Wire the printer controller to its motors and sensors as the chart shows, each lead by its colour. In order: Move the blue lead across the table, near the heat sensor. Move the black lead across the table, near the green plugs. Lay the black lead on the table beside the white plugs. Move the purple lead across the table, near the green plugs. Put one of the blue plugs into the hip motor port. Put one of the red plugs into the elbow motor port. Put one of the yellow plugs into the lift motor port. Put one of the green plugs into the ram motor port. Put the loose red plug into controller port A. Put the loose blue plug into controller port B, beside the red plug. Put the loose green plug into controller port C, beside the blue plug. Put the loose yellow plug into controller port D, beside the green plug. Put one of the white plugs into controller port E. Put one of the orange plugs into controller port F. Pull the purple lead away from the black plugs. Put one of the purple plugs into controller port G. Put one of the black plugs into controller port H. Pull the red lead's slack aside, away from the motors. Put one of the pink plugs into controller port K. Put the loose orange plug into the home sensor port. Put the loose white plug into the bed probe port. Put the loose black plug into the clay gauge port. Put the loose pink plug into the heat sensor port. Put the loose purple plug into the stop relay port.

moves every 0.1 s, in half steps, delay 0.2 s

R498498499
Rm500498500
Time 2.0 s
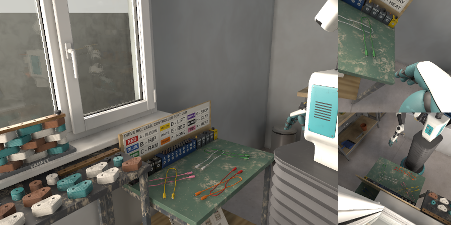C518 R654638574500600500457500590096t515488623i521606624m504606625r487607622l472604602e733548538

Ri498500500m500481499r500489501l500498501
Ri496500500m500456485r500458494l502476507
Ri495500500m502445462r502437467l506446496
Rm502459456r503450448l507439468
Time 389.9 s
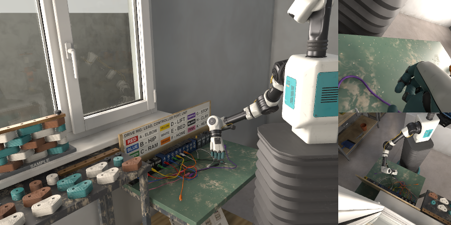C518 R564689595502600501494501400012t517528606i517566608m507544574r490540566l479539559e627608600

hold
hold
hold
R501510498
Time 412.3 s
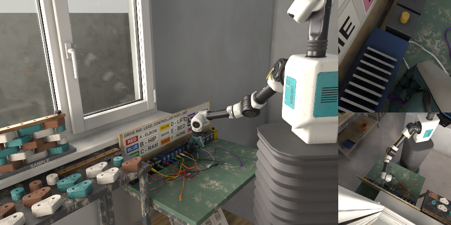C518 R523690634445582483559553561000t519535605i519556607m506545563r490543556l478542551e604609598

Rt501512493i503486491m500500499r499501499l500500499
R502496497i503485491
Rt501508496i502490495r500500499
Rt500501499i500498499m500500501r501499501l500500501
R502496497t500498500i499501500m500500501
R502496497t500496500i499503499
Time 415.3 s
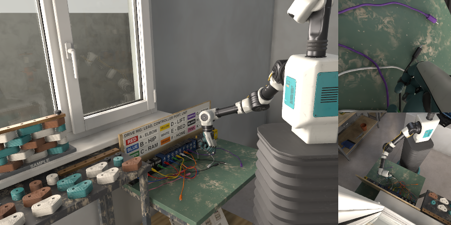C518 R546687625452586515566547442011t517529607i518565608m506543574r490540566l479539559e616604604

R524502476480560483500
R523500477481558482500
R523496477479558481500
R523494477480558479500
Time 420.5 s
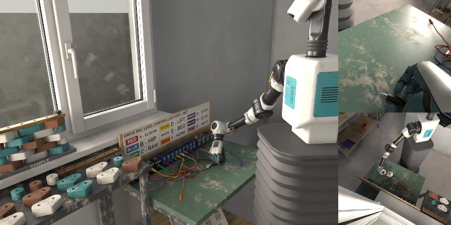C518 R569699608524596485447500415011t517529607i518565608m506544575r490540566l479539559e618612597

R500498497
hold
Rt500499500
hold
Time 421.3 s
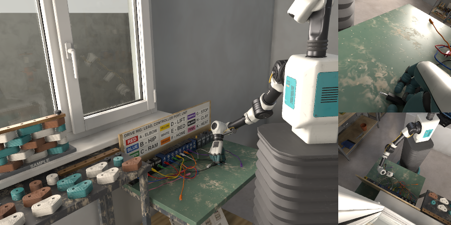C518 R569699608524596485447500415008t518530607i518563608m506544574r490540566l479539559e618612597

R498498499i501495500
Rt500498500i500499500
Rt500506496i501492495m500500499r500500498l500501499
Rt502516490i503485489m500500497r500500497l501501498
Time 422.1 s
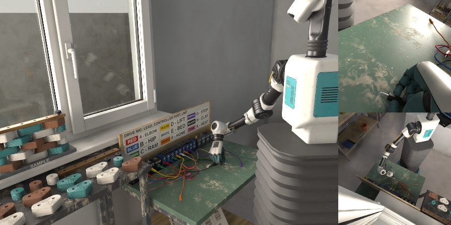C518 R569699608524596485447500415000t518535605i519556606m506544571r490540564l479539557e618612597

Rt501510495i502488494m500500497r500500497l500500498
Rt501508496i502490495m500500497l500500498
Rm500500497r500501497l500501498
Rt501509495m500500497l500501498
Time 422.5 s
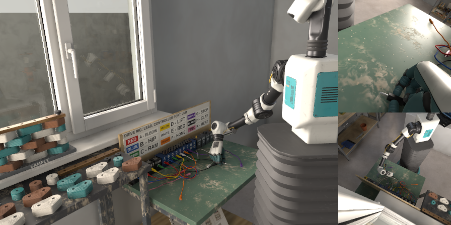C518 R569699608524596485447500415000t518535606i521557607m506544567r490540560l479539554e618612597

hold
Rm500501498r500501498l500501499
R500492500
R500484500502498501500
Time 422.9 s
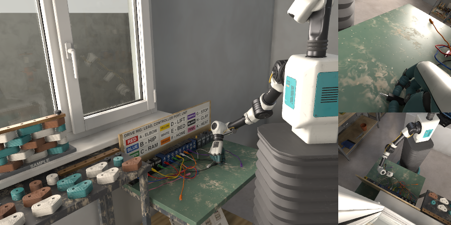C518 R569699608524596485447500415000t518535605i519557607m506544564r490541558l479541552e618612597

R497472500504492505500r499502499l500501499
R496462502508480513500
R492462504512466518500
R493468507516452523500
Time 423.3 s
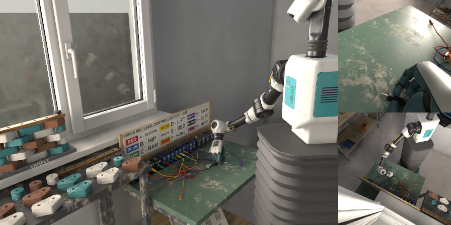C518 R568696608522597488451500413001t518535605i519557608m506545563r490543556l478542551e621610600

R489478505517446524500
R488482506518442527500
R488486506517442524500
R490484508517442524500t502511495i502489494
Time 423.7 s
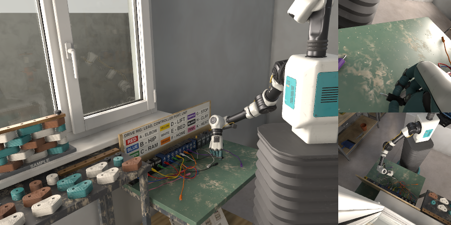C518 R566691610507600504481505402001t518535605i519557608m506545563r490543556l478542551e624606603

R488486506517442521500t502509496i502490495
R490488508517442521500t502511495i500489494
R488488506518440520500
R490490508518440520500i497489493
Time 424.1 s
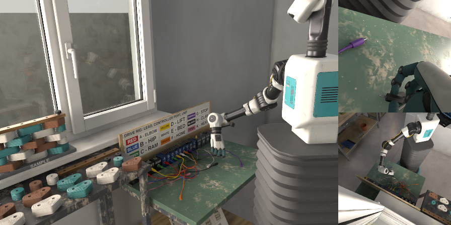C518 R563689613487598514519517403001t518535606i524556608m506545563r490543556l478542551e625603605

R489490509519440518500t503510495i496491494
R489492509519442518500
R487490508519440515500i501491495
R489490509519440515500
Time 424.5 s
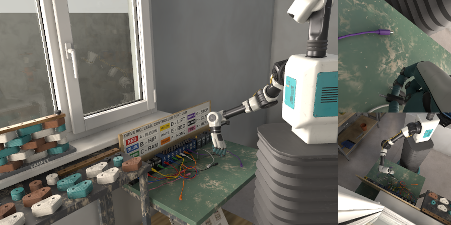C518 R560687615467593517553533422001t518535606i519556607m506545563r490543556l478542551e627600607

R488490511520438514500
R488492511518440513500
R486492510519438511500
R486492510520438509500
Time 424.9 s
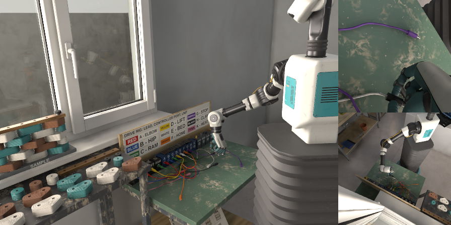C518 R557686617451587512575548454001t519535606i521556608m506545563r490543556l478542551e628597609

R483490510520438509500
R482490512521440508500
R484490513521440508500
R484492513523440506500
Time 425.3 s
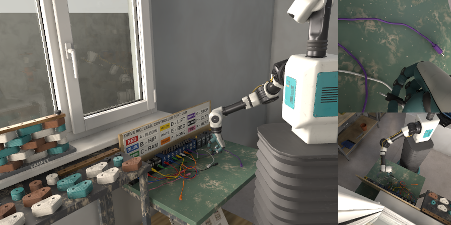C518 R554684619443582500582557495001t519535606i521556608m506545563r490543556l478542551e628595610

R484492513523442506500
R482494512524444504500
R478494514520450502500
R476498517518458503500
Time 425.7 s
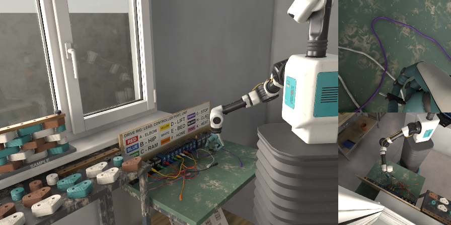C518 R550683621442581489573558537001t519535606i521556608m506545563r490543556l478542551e629593611

R477502518512472501500
R481504513507484500500
R487502508
hold
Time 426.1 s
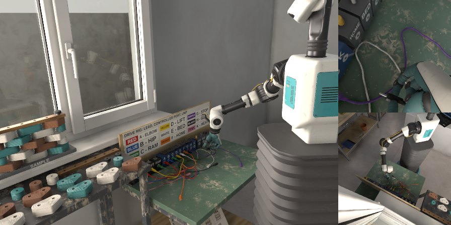C518 R546684625445582482559553560001t519535606i521556608m506545563r490543556l478542551e627596610

hold
hold
R490498508498502499500
R477498518496502495500
R465502529493504493500
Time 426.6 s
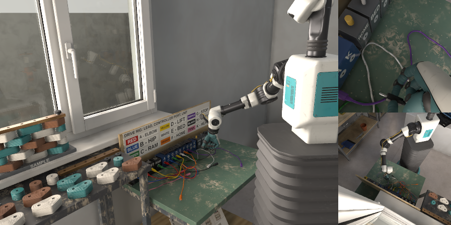C518 R545684625445582482559553561001t519535606i521556608m506545563r490543556l478542551e626597609

R462506534491504492500t503510495i500490494
R462514534493504493500
R464518531495504494500i499490494
R471518521496504495500t503513493i499488492
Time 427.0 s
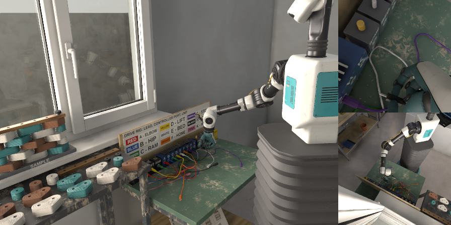C518 R538686632449583479563553557001t519534606i522556608m506545563r490543556l478542551e616603605

R479516517t503515492i500486491
R485508511t502517490i503485491
R489502509t501513493i503489493m500500499
R488498511t500509495i502491495
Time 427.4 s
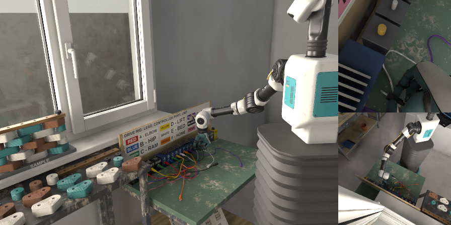C518 R533690636451584477565553555001t521535606i519556607m506545563r490543556l478542550e607606601

R488496511t500509496
R491496506
Rt501511495i502490494
Rt501513493i502487492
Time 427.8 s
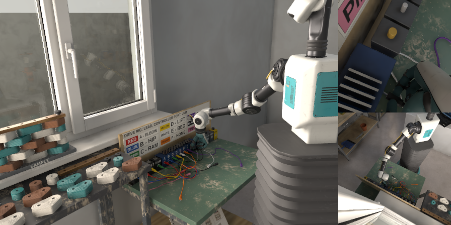C518 R531690638451584478565553554001t520535606i519556608m506545562r490543556l478542550e603606600

Rt501515492i502485490
Rt502517490i503482488
R498496499t503520488i504480486
R503496495t503521487i505480485
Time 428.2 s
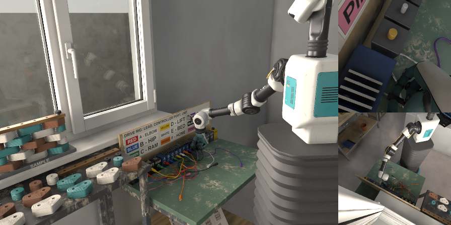C518 R531690639451584478565553554000t519535605i519557608m506545562r490543556l478542550e603606600

R506494492
R511496488t502520488i505481486
R508496489t501515492i503485490r500501499
R507496493t500511494i502488493m500501499l500500499
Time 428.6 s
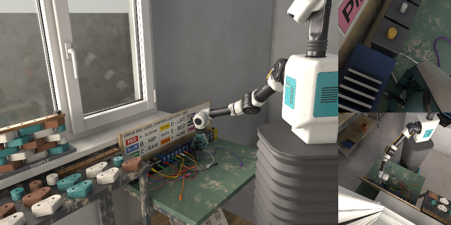C518 R531690638451584478565553555000t520536605i519556607m506545562r490543556l478542550e605606601

Rt500508496i502490495
Rt500509496i500490494
Rm500499501l501500501
hold
